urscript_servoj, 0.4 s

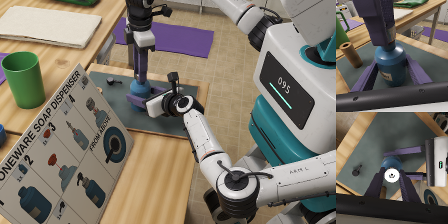R joints 124 63 -110 106 107 -96 -141, 420 -324 146, 0 0 -100, -5 100 0, 37. L joints 74 -6 -97 87 -157 32 58, 421 -330 59, 33 -85 -41, -93 -36 0, 67. Torso joints 301. Base. Camera 645 520 810, -26 -68 -69, -95 31 6
servoj([2.1591, 1.0954, -1.9142, 1.8546, 1.8745, -1.6774, -2.4596]) # right
rq_move(181) # right
servoj([1.2937, -0.1088, -1.6874, 1.5262, -2.7385, 0.5548, 1.0126]) # left
rq_move(121) # left
set_torso([0.301])
set_base([0.000, 0.000, 0.0000])

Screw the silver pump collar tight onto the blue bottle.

servoj([2.1528, 1.1014, -1.9159, 1.8625, 1.8683, -1.6703, -2.1465]) # right
rq_move(254) # right
servoj([1.2954, -0.1097, -1.6882, 1.5259, -2.7363, 0.5558, 1.0119]) # left
rq_move(141) # left
set_base([0.000, 0.000, -0.0001])
